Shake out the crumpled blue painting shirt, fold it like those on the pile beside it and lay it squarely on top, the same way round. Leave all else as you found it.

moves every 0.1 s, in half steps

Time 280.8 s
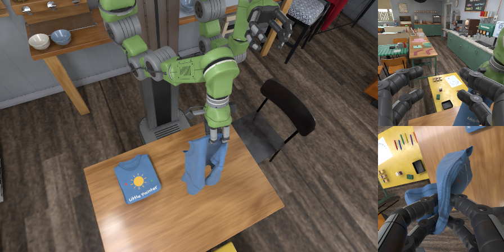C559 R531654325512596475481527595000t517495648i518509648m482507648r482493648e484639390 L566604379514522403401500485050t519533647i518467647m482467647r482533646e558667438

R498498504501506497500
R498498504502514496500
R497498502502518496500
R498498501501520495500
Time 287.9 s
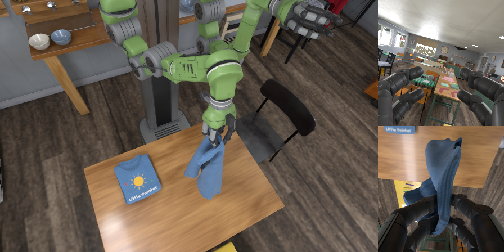C559 R532654325511597477584503554000t517495648i518509648m482507648r482493648e484635390 L598588377555481418417473451050t519533647i518467647m482467647r482533646e557675440

L530454519455486494500e495526508
Re503506493 L520452523452490494500e493526511
L510452524450496490500e495528508
L498454524450500486500
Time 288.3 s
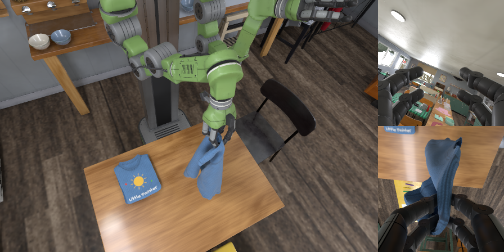C559 R532654325511597477584503554000t517495648i518509648m482507648r482493648e484635390 L604577382558454433419461456050t519533647i518467647m482467647r482533646e557680441

L492460521452504482500e496528505
L491472512459502478500e494526510
L493488500468500473500e498526508
L489504486474500469500e500528504
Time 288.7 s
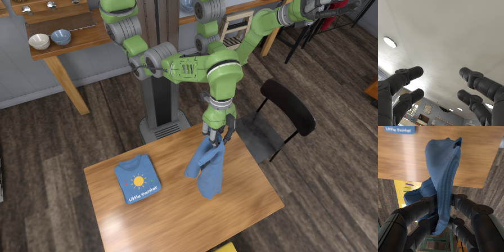C559 R532654325511597477584503554000t517495648i518509648m482507648r482493648e484635390 L603570384548428450413463469050t519533647i518467647m482467647r482533646e556686443

L480516475481502465500e501528506
L471528464486506462500e503528505
L462542455493510460500e504526502
L451554450499514459500
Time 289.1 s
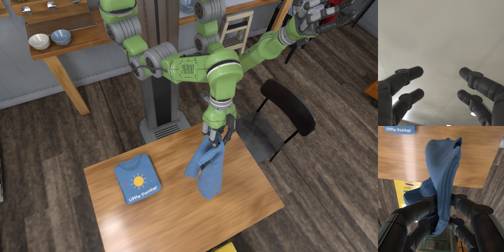C559 R532654325511597477584503554000t517495648i518509648m482507648r482493648e484635390 L597576377526413457404484476050t519533647i518467647m482467647r482533646e556691444

L442568446503518459500
L437582445508522458500
L433594442512524458500
L431608443518528459500
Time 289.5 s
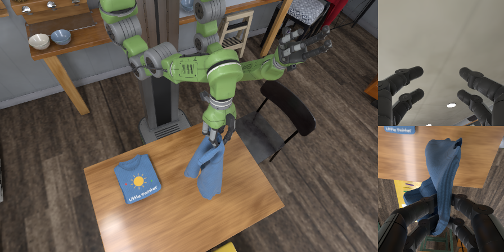C559 R532654325511597477584503554000t517495648i518509648m482507648r482493648e484635390 L583593364493413451401514490050t519533647i518467647m482467647r482533646e556696446

L430620449523530461500
L433628454527530463500
L434636460528532465500
L438640470530532468500
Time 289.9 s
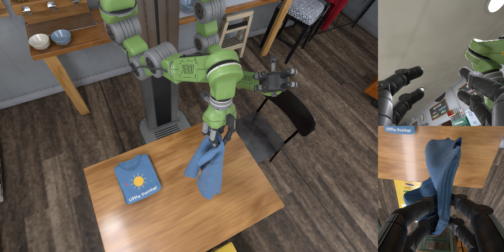C559 R532654325511597477584503554000t517495648i518509648m482507648r482493648e484635390 L568620354460429442409538516050t519533647i518467647m482467647r482533646e555701448

L441642479533530469500
L445642486534528471500
L452638494533528473500
L457634502532526476500
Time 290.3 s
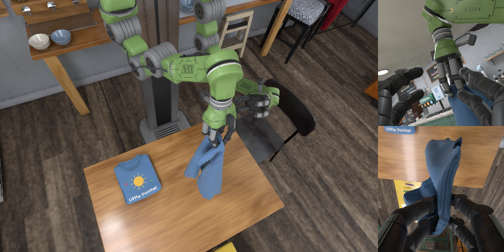C559 R532654325511597477584503554000t517495648i518509648m482507648r482493648e484635390 L556651350436453439424547544050t519533647i518467647m482467647r482533646e555705450

L463630508532524479500
L469636511536522483500
L478650513545520490500
L486662515555514498500
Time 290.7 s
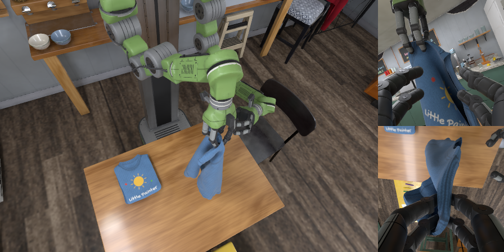C559 R532654325511597477584503554000t517495648i518509648m482507648r482493648e484635390 L549683352422477441437539568050t519533647i518467647m482467647r482533646e554709452

L492652518556508504500
L493628520548504506500
L492602521538504505500
L493578520531502505500
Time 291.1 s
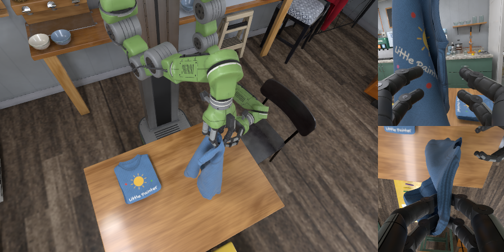C559 R532654325511597477584503554000t517495648i518509648m482507648r482493648e484635390 L548712356420495440440509579050t519533647i518467647m482467647r482533646e552712456

L495552515523500503500
L495526508512500500500
hold
hold
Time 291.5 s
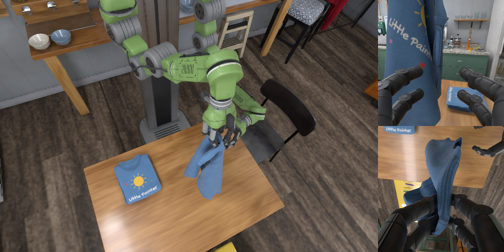C559 R532654325511597477584503554000t517495648i518509648m482507648r482493648e484635390 L547720358420500440440500580050t519533647i518467647m482467647r482533646e552713458

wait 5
L497498502
hold
L496498500t500499500i500502500m500502500r500498500
L492498498t500495499i500508499m500508499r500493499
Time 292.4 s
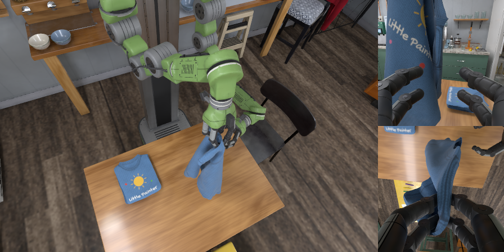C559 R532654325511597477584503554000t517495648i518509648m482507648r482493648e484635390 L547719358420500440440500580050t519533647i518467647m482467647r482533646e551713458

L487498494t500499500i500501500m500501500r500499500
L482498490i500499500m500500501r500500501
L480498486t500500501i500499500m500499500r500501500
L480500486t500499500
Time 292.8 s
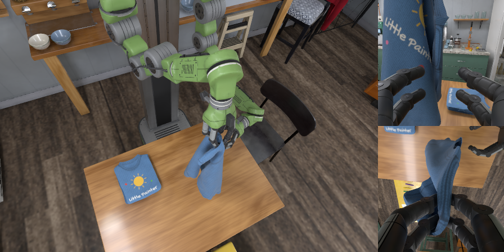C559 R532654325511597477584503554000t517495648i518509648m482507648r482493648e484635390 L544719355420500440440500580046t519531647i518469646m482469647r482531647e551713457

L478500487t500499500i500501500r500499500
L477500486t500496499i500506499m500506499r500494499
L477500486t500498500i500502500m500502500r500498500
L477500486t500496499i500505499m500505499r500495499
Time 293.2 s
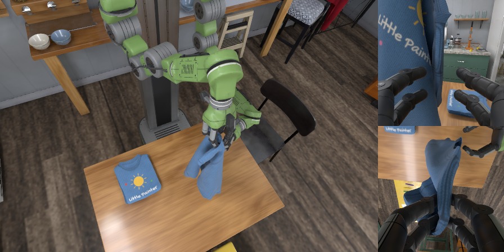C559 R532654325511597477584503554000t517495648i518509648m482507648r482493648e484635390 L540720351420500440440500580039t519528646i518473646m482473646r482527646e550713455

L476498487t500500501i500499501m500499501r500501501
L477498486t500498500i500503500m500503500r500497500
L478498487500500500500t500501501i500499501m500499501r500501501
L479498489t500498500i500503500m500503500r500497500
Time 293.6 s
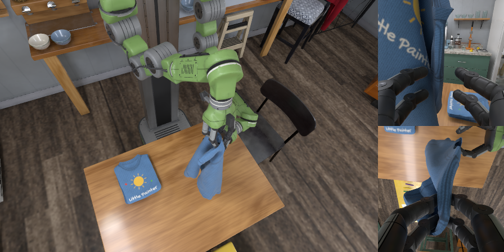C559 R532654325511597477584503554000t517495648i518509648m482507648r482493648e484635390 L535720348420500440440500580036t519527647i518474646m482475646r482526646e548713454

L480498491t500499500i500500501m500499500r500500501
L480500491t500499500r500500501
L480500491i500499500m500499500r500501500
L480500491
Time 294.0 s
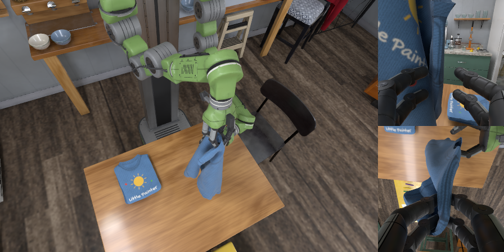C559 R532654325511597477584503554000t517495648i518509648m482507648r482493648e484635390 L531720345420500440440500580036t519526647i518474647m482474646r482526647e547713453

L479500492
L482498492
L483498494
L483500494
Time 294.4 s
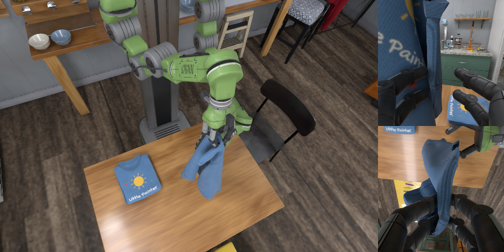C559 R532654325511597477584503554000t517495648i518509648m482507648r482493648e484635390 L527720343420500440440500580036t519526647i518474647m482474646r482526647e546713452

L485500495
L488498495
L489498497
hold
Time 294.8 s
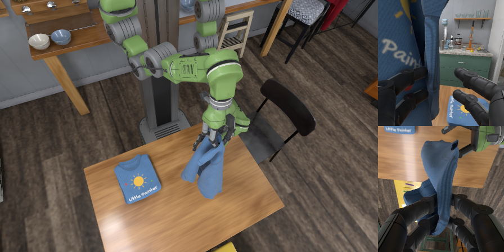C559 R532654325511597477584503554000t517495648i518509648m482507648r482493648e484635390 L525720342420500440440500580036t519526647i518474647m482474646r482526647e545713451

hold
hold
hold
hold
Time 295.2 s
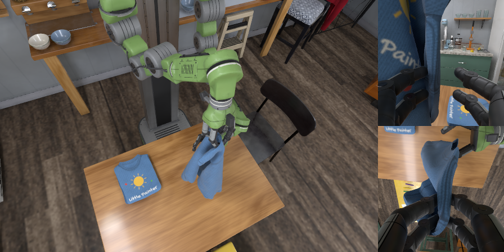C559 R532654325511597477584503554000t517495648i518509648m482507648r482493648e484635390 L525720342420500440440500580036t519526647i518474647m482474646r482526647e545713451

hold
hold
hold
hold
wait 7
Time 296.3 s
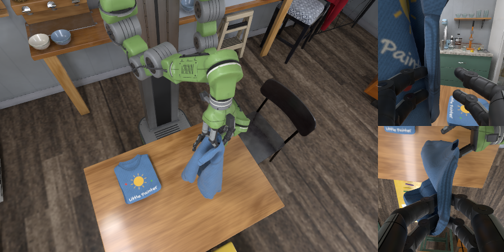C559 R532654325511597477584503554000t517495648i518509648m482507648r482493648e484635390 L525720342420500440440500580036t519526647i518474647m482474646r482526647e545713451

L498498504500498500500
L496498505500496500500
L494498506500494500500
L493498509500494500500t500501500i500499500m500499500r500501500
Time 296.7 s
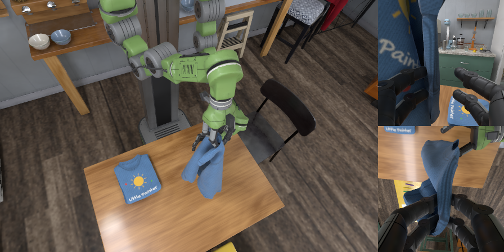C559 R532654325511597477584503554000t517495648i518509648m482507648r482493648e484635390 L524720342422500437437500578036t519526647i518474647m482474646r482526647e544714453

L493498509500494500500
L493498509500492500500
L493498509500492500500t500501500
L492498507498492501500i500499500m500499500r500501500
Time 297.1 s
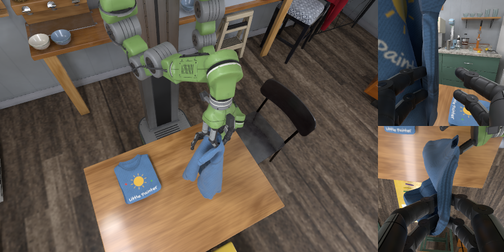C559 R532654325511597477584503554000t517495648i518509648m482507648r482493648e484635390 L523720343426500433433499574038t519527647i518473647m482473646r482527647e542715457

L492498507498492501500
L492500507500492500500t500501500
L494500506500494500500
L494500506500496500500
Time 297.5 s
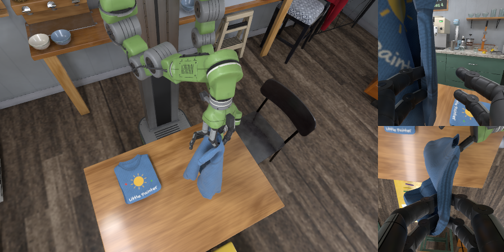C559 R532654325511597477584503554000t517495648i518509648m482507648r482493648e484635390 L522720344429500429429500571040t519528647i518472647m482472646r482528647e540717461

L498498504
hold
L499498503
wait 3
L497498499t500499500i500501500m500501500r500499500
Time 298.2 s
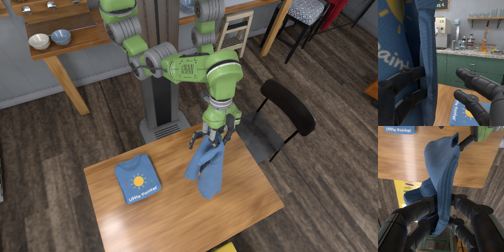C559 R532654325511597477584503554000t517495648i518509648m482507648r482493648e484635390 L522720344429500429429499571040t519528647i518472647m482472646r482528647e540717462

L495498496m500501500
L494500494t500495499i500506499m500506499r500494499
L497500495t500497500i500502500m500502500r500498500
L498498497t500497499i500504499m500504499r500496499
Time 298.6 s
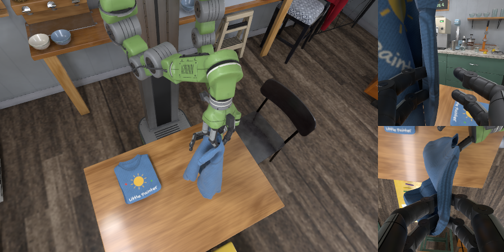C559 R532654325511597477584503554000t517495648i518509648m482507648r482493648e484635390 L521720343429500429429500571033t519524646i518476646m482476646r482524646e540717461

L496498498t500501500i500499500m500499500r500501500
Lt500501500
hold
Lt500498501i500502501m500501501r500498501
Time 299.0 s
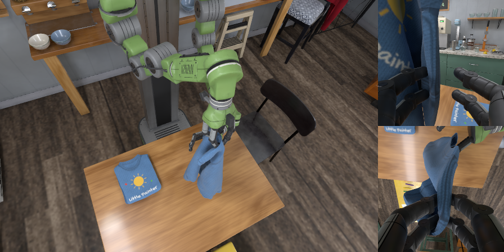C559 R532654325511597477584503554000t517495648i518509648m482507648r482493648e484635390 L521720342429500429429499571034t519525646i518475646m482475646r482525646e540716460

Lt500496500i500504500m500504500r500496500
Lt500495500i500505500m500504500r500495500
Lt500494500i500505500m500505500r500495500
Lt500495500i500505500m500504500r500495500
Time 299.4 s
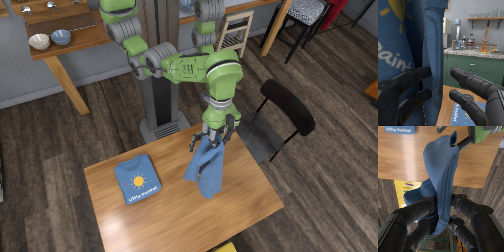C559 R532654325511597477584503554000t517495648i518509648m482507648r482493648e484635390 L521720342429500429429499571022t519519647i518480647m482480646r482520647e540716460

Lt500495500i500505500m500504500r500495500
Lt500495500i500505500m500504500r500495500
Lt500495500i500505500m500504500r500495500
Lt500495500i500505500m500504500r500495500
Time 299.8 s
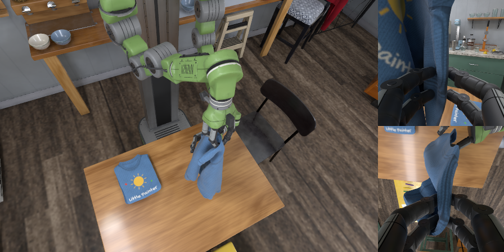C559 R532654325511597477584503554000t517495648i518509648m482507648r482493648e484635390 L521720342429500429429500571011t519513647i518486647m482484646r482514647e540716460

Lt500495500i500505500m500504500r500495500
Lt500495500i500505500m500504500r500495500
Lt500495500i500505500m500504500r500495500
Lt500495500i500505500m500504500r500495500
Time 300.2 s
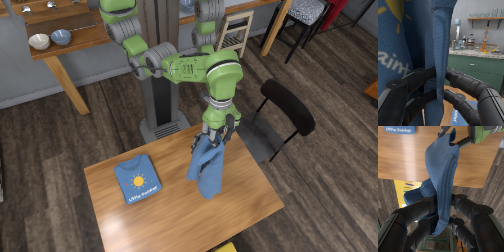C559 R532654325511597477584503554000t517495648i518509648m482507648r482493648e484635390 L521720342429500429429500571001t519507647i518490647m482489646r482508647e540716460

Lt500495500i500506500m500504501r500495500
Lt500494499i500507499m500504500r500494500
Lt500495499i500506499m500506500r500494500
Lt500497498i500504498m500505499r500493499
